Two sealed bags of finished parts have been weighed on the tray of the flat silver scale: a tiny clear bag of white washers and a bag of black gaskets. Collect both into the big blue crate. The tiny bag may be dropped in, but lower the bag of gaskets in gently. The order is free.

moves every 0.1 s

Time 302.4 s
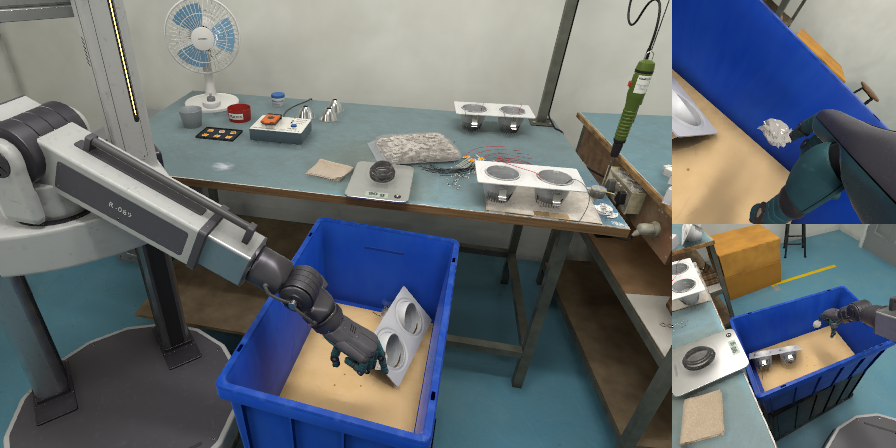C533 R514694419500600500598500478057t517497624i517603618m506535585r492531577l481531569e464632426

Ri498500500
hold
Rt500498499
hold
Rt501500500
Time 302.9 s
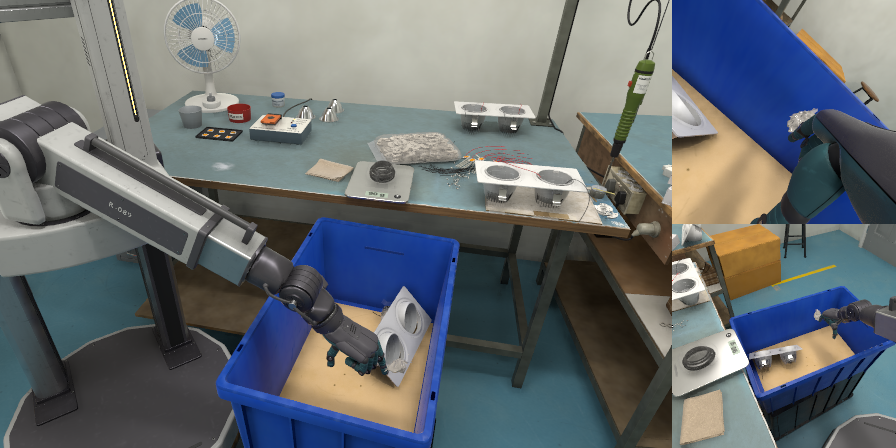C533 R514694419500600500597500478064t515490622i515603619m506536587r492531578l481532570e464632426

Rt500504500i500497501
Rt500506500i500496501
hold
Rt500505500
Rt500505500
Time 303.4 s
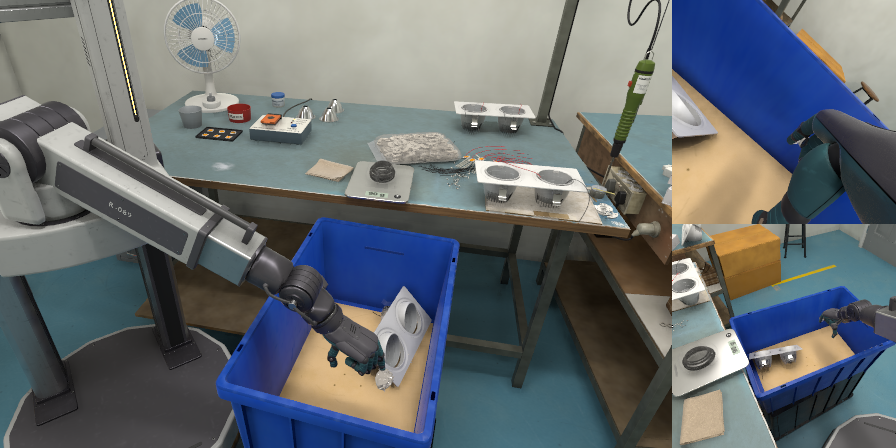C533 R514694419500600500597500478055t515497622i515599620m506536587r492531578l481532570e464632426

Rt500505500i500503499
Rt500505500i500504499
Rt500505500
Rt500504500
Rt500503500
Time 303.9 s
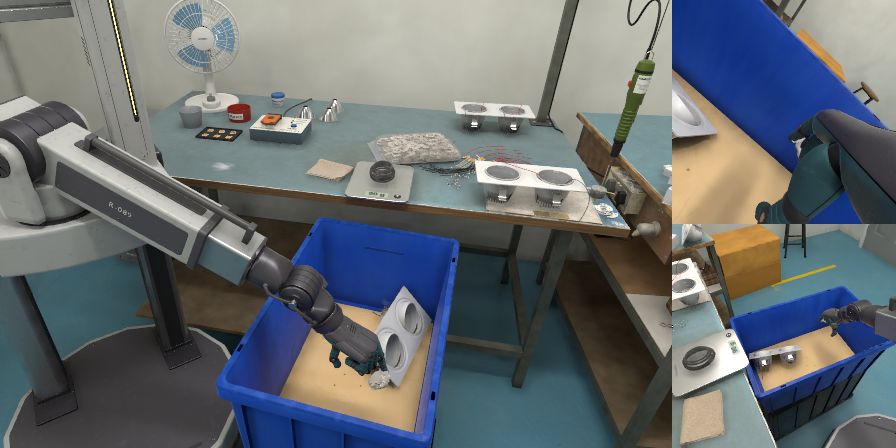C533 R514694419500600500597500478050t515504622i515603619m506536587r492531578l481532570e464632426

Rt500503500
hold
hold
hold
hold
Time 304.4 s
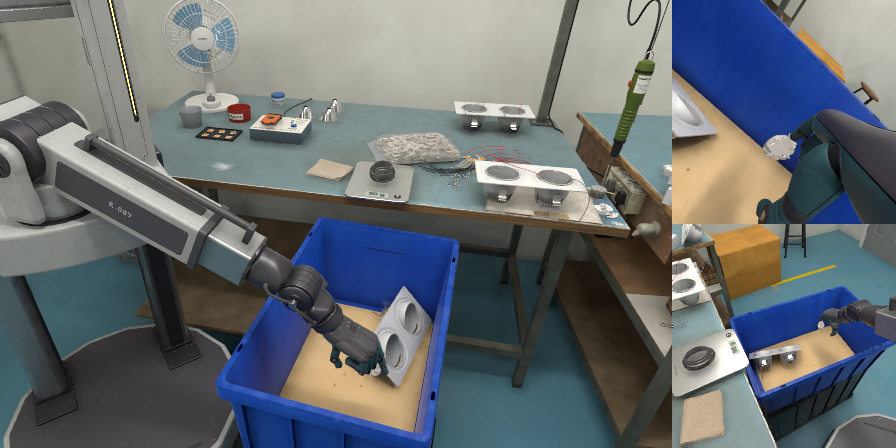C533 R514694419500600500597500478048t515507622i515603619m506536587r492531578l481532570e464632426

Rt500501500
hold
Ri500496501
Rt500496500i501500500
Rt500499500i500498501
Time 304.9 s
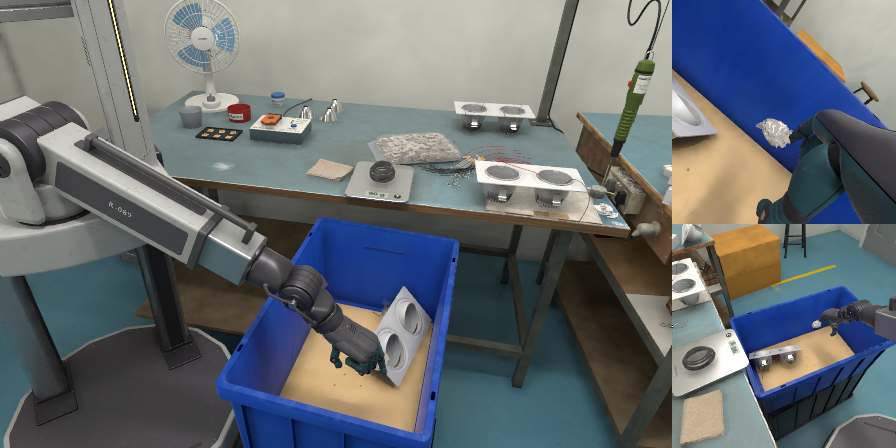C533 R514694419500600500598500478048t515506622i516601619m506536587r492531578l481532570e464632426

Rt500501500i500499501
Rt500502500
Ri500497501
Rt500501500i500496501
Ri500496501
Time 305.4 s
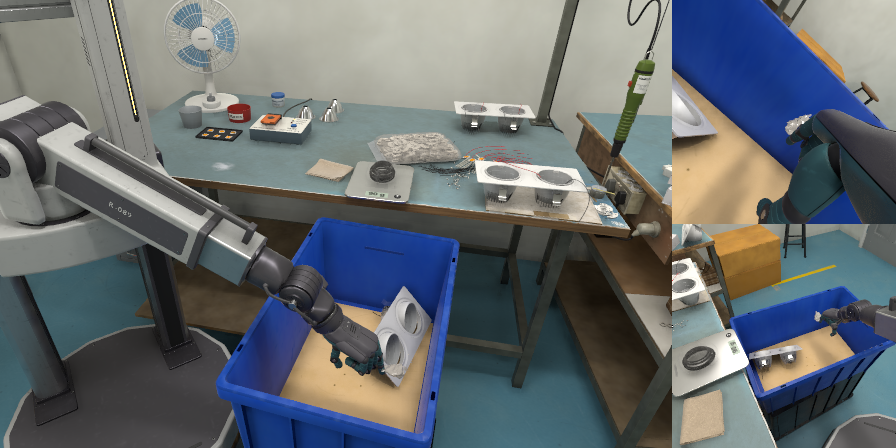C533 R514694419500600500598500478044t515507622i516597621m506536587r492531578l481532570e464632426

Ri500496501
Ri500498500
Ri499498500
Rt499499500
Rt500496500i500502500
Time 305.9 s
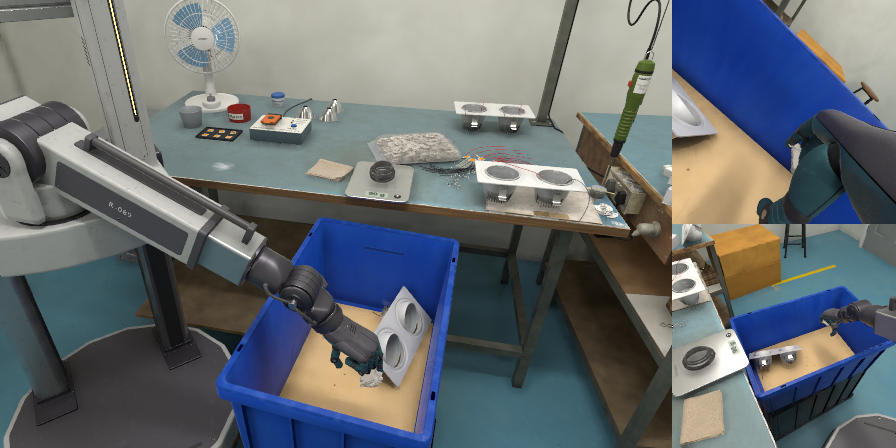C533 R514694419500600500598500478042t515507622i515593621m506536587r492531578l481532570e464632426

Ri500499501
Ri500501500
Rt500499500i500498501
Ri500496501
Rt500499500
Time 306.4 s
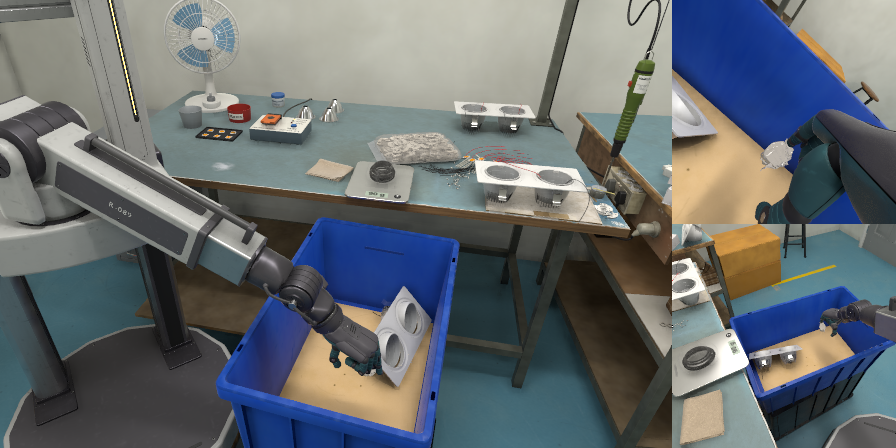C533 R514694419500600500597500478044t515504622i515591622m506536587r492531578l481532570e464632426

Ri500495501
Ri500495501
Ri500495501
Ri500495500
Ri500494500
